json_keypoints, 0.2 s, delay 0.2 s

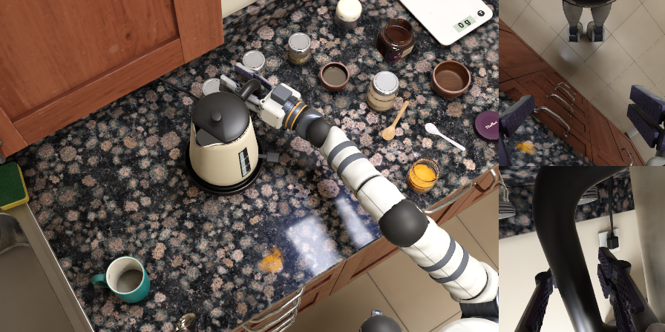R 680 -550 146, 93 -38 0, 37 91 19, 46. L 296 -28 134, -7 0 -100, 0 100 0, 120. Camera 473 174 1434, 9 -38 -92, -97 -23 0
{"right": {"points": [569.1, -504.9, 146.0, 668.0, -580.2, 139.9, 692.4, -520.2, 152.5]}, "left": {"points": [305.0, -27.9, 253.6, 296.3, 42.0, 133.8, 296.4, -98.0, 133.9]}}

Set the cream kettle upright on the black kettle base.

{"right": {"points": [537.0, -493.3, 146.0, 636.0, -568.6, 143.7, 660.6, -507.6, 149.4]}, "left": {"points": [304.6, -28.0, 253.6, 296.2, 41.9, 133.9, 296.3, -98.1, 133.9]}}
